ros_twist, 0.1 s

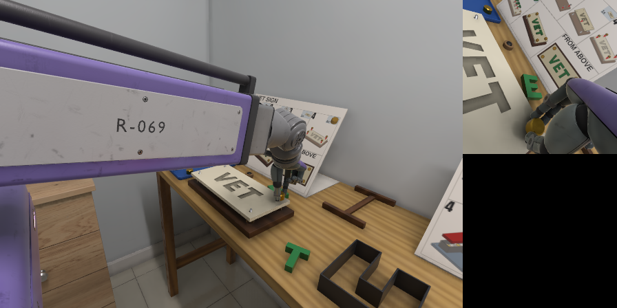R 638 121 69, -2 -1 -100, 89 46 -2, 17, tips 16 31 122, 24 63 123, 6 64 123, -8 29 64, -17 31 57. Base. Camera 186 -230 391, 59 73 -36, 78 -62 2

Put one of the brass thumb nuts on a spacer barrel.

twist: {linear: {x: 0.000, y: 0.000, z: 0.000}, angular: {x: 0.01, y: 0.02, z: -1.77}}
gripper: {position: 0.002}
thumb: {thumb_x: 0.000, thumb_y: 0.000, thumb_z: 0.000}
index: {index_x: 0.000, index_y: 0.000, index_z: 0.000}
middle: {middle_x: 0.000, middle_y: 0.000, middle_z: 0.000}
ring: {ring_x: 0.000, ring_y: 0.000, ring_z: 0.000}
little: {little_x: 0.000, little_y: 0.000, little_z: 0.000}
cmd_vel: {linear: {x: 0.000, y: 0.000}, angular: {z: 0.00}}
